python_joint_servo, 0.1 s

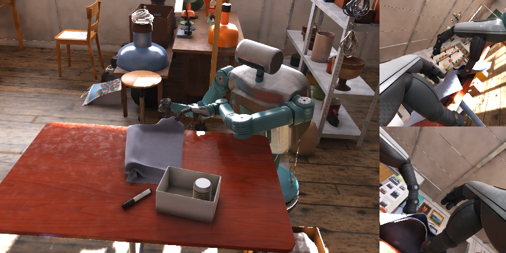R joints 22 26 20 110 135 -51 -81, 575 -267 811, 66 73 -18, 12 13 98, 80, tips 15 -1 125, 21 95 125, 4 94 125. L joints 106 -20 -104 102 -2 -106 101, 512 -208 767, 69 -21 -69, -66 20 -72, 79, tips 15 0 125, 21 -94 126, 4 -94 125. Torso joints 33. Camera 1559 921 1684, -59 -61 -52, -74 67 5
right.servo_j([0.388, 0.451, 0.344, 1.920, 2.350, -0.890, -1.417])
right.gripper.move(0.080)
right.move_thumb(0.015, -0.001, 0.125)
right.move_index(0.021, 0.095, 0.125)
right.move_middle(0.004, 0.094, 0.125)
left.servo_j([1.852, -0.346, -1.817, 1.785, -0.029, -1.846, 1.756])
left.gripper.move(0.079)
left.move_thumb(0.015, 0.000, 0.125)
left.move_index(0.021, -0.094, 0.126)
left.move_middle(0.004, -0.094, 0.125)
torso.move(0.033)

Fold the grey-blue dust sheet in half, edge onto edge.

right.servo_j([0.388, 0.450, 0.344, 1.918, 2.350, -0.892, -1.420])
right.move_index(0.021, 0.094, 0.125)
left.servo_j([1.823, -0.339, -1.794, 1.743, -0.059, -1.800, 1.721])
left.gripper.move(0.080)
left.move_thumb(0.015, 0.001, 0.125)
left.move_index(0.021, -0.094, 0.125)
torso.move(0.034)
